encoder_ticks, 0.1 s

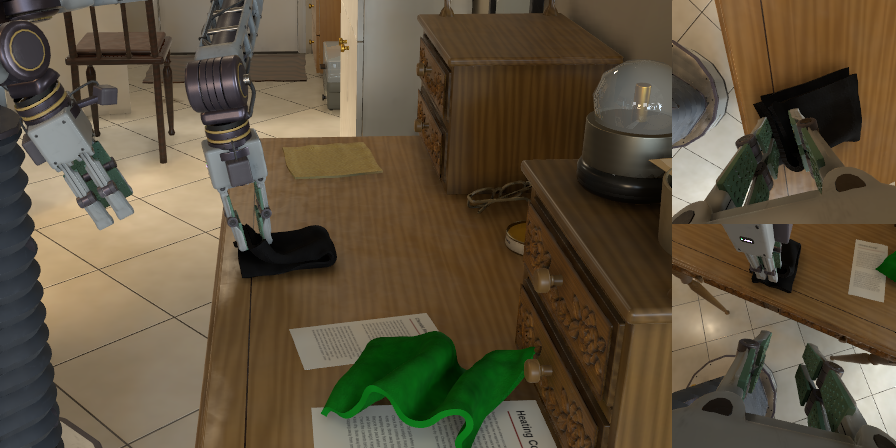R joints 89 22 -91 119 -107 67 49, 406 136 149, 19 40 -90, 80 -59 -10, 44. L joints 106 75 -122 126 73 -77 19, 453 346 49, 10 14 -98, 56 81 18, 25. Torso joints 259. Camera 1388 -531 627, -60 69 -41, 75 66 0
3060,2300,1008,3407,833,2810,2600,44,3253,2901,663,3484,2881,1168,2259,25,259

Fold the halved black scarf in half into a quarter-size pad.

3060,2299,1008,3407,833,2810,2600,44,3248,2894,666,3502,2878,1163,2283,51,259
